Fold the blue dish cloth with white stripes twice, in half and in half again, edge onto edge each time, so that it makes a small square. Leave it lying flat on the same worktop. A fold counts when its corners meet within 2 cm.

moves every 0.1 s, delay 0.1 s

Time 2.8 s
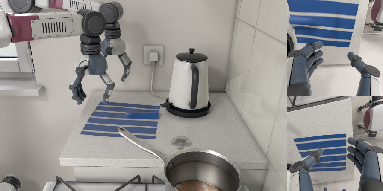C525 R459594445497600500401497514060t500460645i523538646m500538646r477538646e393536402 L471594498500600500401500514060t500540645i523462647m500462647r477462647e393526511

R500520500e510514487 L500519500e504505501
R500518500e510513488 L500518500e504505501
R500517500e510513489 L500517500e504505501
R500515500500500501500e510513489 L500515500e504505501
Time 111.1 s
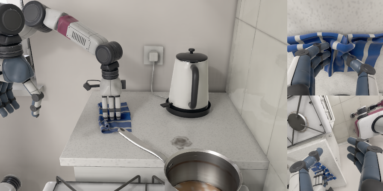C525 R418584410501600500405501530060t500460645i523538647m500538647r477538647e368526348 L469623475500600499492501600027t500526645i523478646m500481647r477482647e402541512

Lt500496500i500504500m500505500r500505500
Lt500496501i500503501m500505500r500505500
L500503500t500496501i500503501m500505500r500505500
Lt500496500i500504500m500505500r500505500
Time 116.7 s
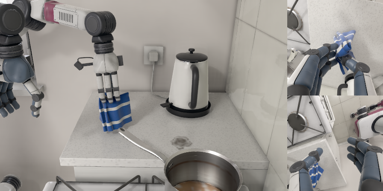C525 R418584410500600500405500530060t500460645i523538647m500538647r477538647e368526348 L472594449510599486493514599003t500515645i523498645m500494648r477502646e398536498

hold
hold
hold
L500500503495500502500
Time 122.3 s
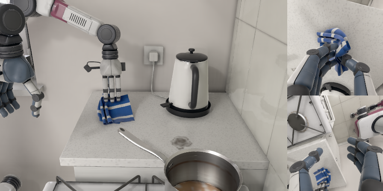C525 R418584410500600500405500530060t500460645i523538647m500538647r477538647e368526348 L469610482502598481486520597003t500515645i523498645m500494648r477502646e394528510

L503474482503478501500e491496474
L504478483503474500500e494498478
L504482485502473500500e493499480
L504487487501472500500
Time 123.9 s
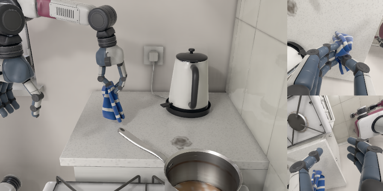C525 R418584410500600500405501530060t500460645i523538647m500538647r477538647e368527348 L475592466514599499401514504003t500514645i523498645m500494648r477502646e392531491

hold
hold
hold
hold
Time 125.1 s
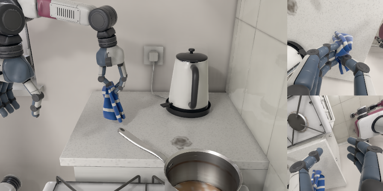C525 R418584410500600500405501530060t500460645i523538647m500538647r477538647e368526348 L475592466514599499401514503003t500514645i523498645m500494648r477502646e392531491

hold
hold
hold
hold
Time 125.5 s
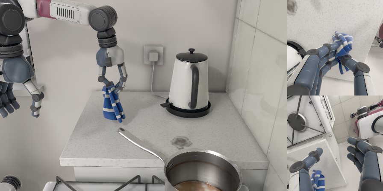C525 R418584410500600500405500530060t500460645i523538647m500538647r477538647e368526348 L475592466514599500401514503003t500514645i523498645m500494648r477502646e392531491

hold
hold
hold
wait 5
L491501501500500498500e488484506
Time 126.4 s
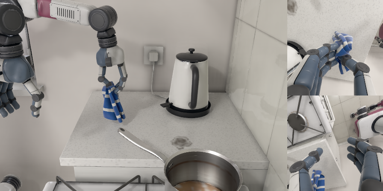C525 R418584410500600500405500530060t500460645i523538647m500538647r477538647e368526348 L475592466514599500401514503003t500514645i523498645m500494648r477502646e392531491

L482502502500500495500e480471508
L476501503500500494500e473467511
L475504503500500495500e476472512
L480507503500500497500e484481512
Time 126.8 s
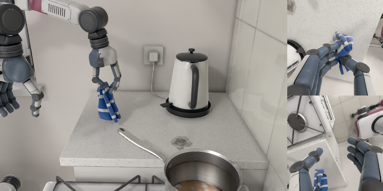C525 R418584410501600500405501530060t500460645i523538647m500538647r477538647e368526348 L469593467519598499402519503003t500514644i523498645m500494648r477502645e385521494

L485510502e492490511
L490515501e499497508
L494518501500500502500e503502503
L497514501500500504500
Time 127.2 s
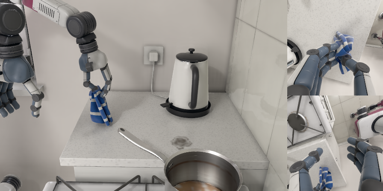C525 R418584410500600500405500530060t500460645i523538647m500538647r477538647e368526348 L463596468522597499403522503003t500514644i523498645m500494648r477502645e380516498

L501507501500500507500
L503502500500500510500
L503502500500500513500
L504502499500500514500
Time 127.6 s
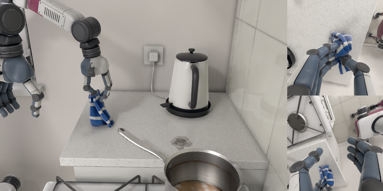C525 R418584410501600500405501530060t500460645i523538647m500538647r477538647e368526348 L462601468513599500401513503003t500514644i523498645m500494648r477502645e385520499

L505502499500500514500
L505502500501500515500
L505503500501500515500
L505504500500500513500
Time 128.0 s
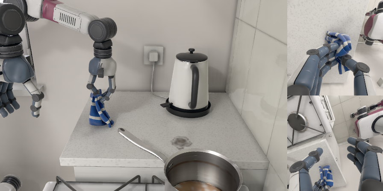C525 R418584410501600500405501530060t500460645i523538647m500538647r477538647e368526348 L463602468492600500400492503002t500514644i523498645m500494648r477502645e395533498

L503503500500500510500
L501501500
hold
hold
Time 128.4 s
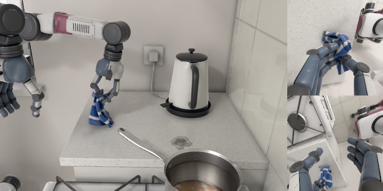C525 R418584410500600500405501530060t500460645i523538647m500538647r477538647e368526348 L464603468478597500403478503002t500514645i523498645m500494648r477502645e403547495

hold
hold
hold
hold
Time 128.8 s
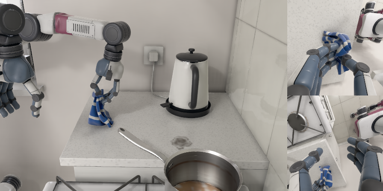C525 R418584410500600500405500530060t500460645i523538647m500538647r477538647e368526348 L464603468478597501403478503002t500514644i523498645m500494648r477502645e403547495

L500501500
L501504500
L503507500
L504510500
L505513500
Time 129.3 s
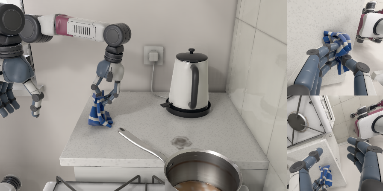C525 R418584410500600500405500530060t500460645i523538647m500538647r477538647e368526348 L465605468478597501403478503002t500514644i523498645m500494648r477502645e403548495

L506513500500500499500
L506513500500500497500
L506513500500500496500
L506512500500500495500
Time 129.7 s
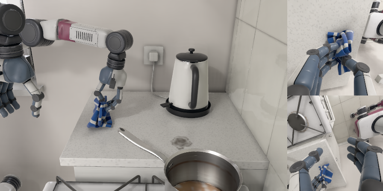C525 R418584410500600500405500530060t500460645i523538647m500538647r477538647e368526348 L467610468479598501402479503002t500514644i523498645m500494648r477502645e404552495

L506514500500500494500
L507513500500500493500
L506511500500500493500
L504509500500500494500
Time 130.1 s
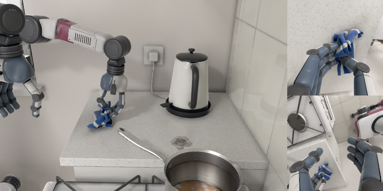C525 R418584410500600500405500530060t500460645i523538647m500538647r477538647e368526348 L470616468489599501401489503002t500514644i523498645m500494648r477502645e403549495

L502506500
hold
L501500500
hold
hold
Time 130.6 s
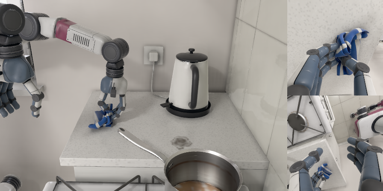C525 R418584410500600500405500530060t500460645i523538647m500538647r477538647e368526348 L471618468492600501400492503002t500514644i523498645m500494648r477502645e403546496

hold
hold
hold
L500499499
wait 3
R506504509501505498500t500505500i500495500m500495500r500495500e507503503
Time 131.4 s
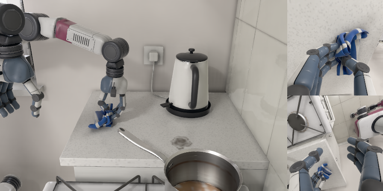C525 R418584410500600500405500530060t500460645i523538647m500538647r477538647e368526348 L471618467492600501400492503002t500514644i523498645m500494648r477502645e403547496

R512507518503510497500e514506507
R517511526504514496500t500505500i500495500m500495500r500495500e517504514
R521514530505517495500t500505500i500495500m500495500r500495500
R522515533506519495500t500505500i500496500m500496500r500495500
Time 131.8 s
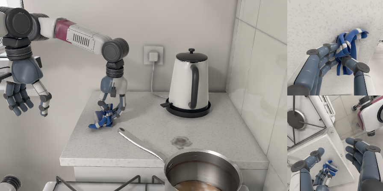C525 R423588418505600503411503545051t500465645i523533647m500533647r477533647e373528351 L471618467492600501400492503002t500514644i523498645m500494648r477502645e403547495

R522516534507519495500t500503500i500498500m500498500r500498500
R521517533508519494500t500511498i500494499m500494499r500494499
R521518531508518494500t500503500i500498500m500498500r500498500
R519519530508518495500t500508498i500495499m500495499r500495499
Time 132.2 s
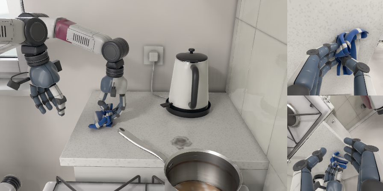C525 R432594431513599509425504566042t500470644i523529647m500529647r477529647e379527360 L471618467493600501400493503002t500514644i523498645m500494648r477502645e403547496

R519519531509519495500t500497501i500501500m500501500r500501500
R519520530510519495500i500502500m500502500
R518521527509517496500
R517521522508515496500
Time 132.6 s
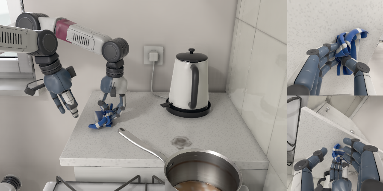C525 R441603445524596517448498586040t500471645i523528646m500528646r477528646e384527370 L471618467493600501400492503002t500514644i523498645m500494648r477502645e403547496

R516520517506512497500
R515520511504510497500
R514520508503508498500
R512517505503505498500
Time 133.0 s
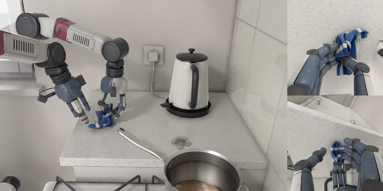C525 R448612452531593519464493593042t500470645i523529646m500529646r477528646e389529378 L471618467492600501400492503002t500514644i523498645m500494648r477502645e403547496

R509513503502503499500
R504506501501502499500 L500500500
R501502501
hold
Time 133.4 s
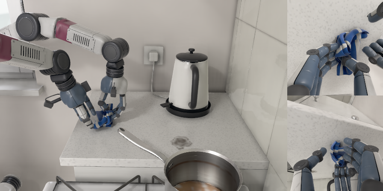C525 R451616453533592520468492594042t500470645i523529646m500529646r477528646e391531381 L471618467492600501400492503002t500514644i523498645m500494648r477502645e403547496

hold
R502505500499500501500
R504509501499500503500
R505511502498500504500
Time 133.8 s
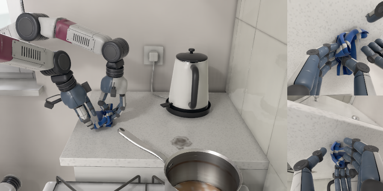C525 R452617453533593519468492594042t500470645i523529646m500529646r477528646e392532382 L471618467492600501400492503002t500514644i523498645m500494648r477502645e403547496

R505510502498500504500
R503508501498500504500
R502506501499500504500
R501504501
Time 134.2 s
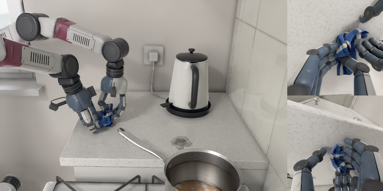C525 R453622454526595516468492594042t500470645i523529646m500529646r477528646e395536384 L471618467493600501400493503002t500514644i523498645m500494648r477502645e403547496

R501502501500500501500
R500501500
hold
Rt500504500i500497500m500496500r500497500
Rt500505500i500496500r500496500
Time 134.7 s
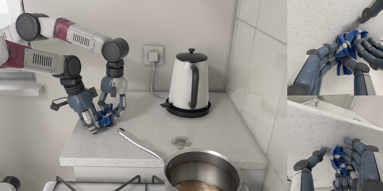C525 R454622454524596516468492594042t500470645i523528646m500529646r477528646e396538384 L471618467492600501400492503002t500514644i523498645m500494648r477502645e403547496

Rt500505500m500496500r500496500
Rt500505500i500496500m500496500r500496500
Rt500505500i500496500m500496500r500496500
Rt500505500m500496500r500496500
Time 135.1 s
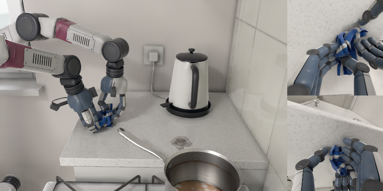C525 R454622454524596517468492594033t500474645i523527646m500525646r477525646e396538384 L471618467492600501400492503002t500514644i523498645m500494648r477502645e403547496

Rt500505500i500496500m500496500r500496500
Rt500505500i500496500m500496500r500496500
Rt500505500i500496500m500496500r500496500
Rt500505500i500499500m500496500r500496500
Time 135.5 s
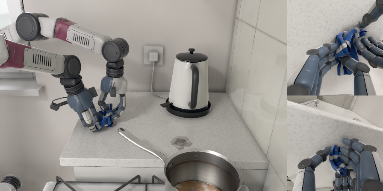C525 R454622454524596517468492594022t500480645i523525646m500520646r477520646e396538384 L471618467492600501400492503002t500514644i523498645m500494648r477502645e403547496

Rt500505500i500501500m500496500r500496500
Rt500505500m500496500r500496500
Rt500505500m500496500r500496500
Rt500505500m500496500r500496500
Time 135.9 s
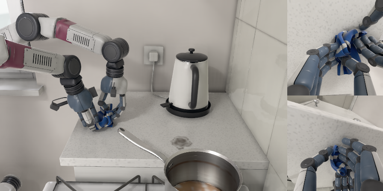C525 R454622454524596517468492594012t500486645i523525646m500515646r477515646e396538384 L471618467492600501400492503002t500514644i523498645m500494648r477502645e403547496

Rt500505500m500496500r500496500
Rt500505500m500496500r500495500
Rt500505500m500495500r500495500
Rt500505500m500495500r500495500
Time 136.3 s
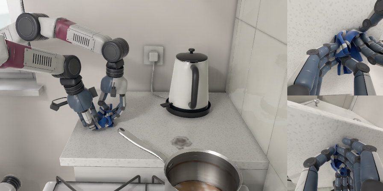C525 R454622454524596516468492594003t500491645i523525646m500511647r477511647e396538384 L471618467492600501400492503002t500514644i523498645m500494648r477502645e403547496

Rt500506500m500494500r500495500
Rt500506499m500493499r500495500
Rt500502499m500497499r500494500
Rt500502498m500497498r500494499
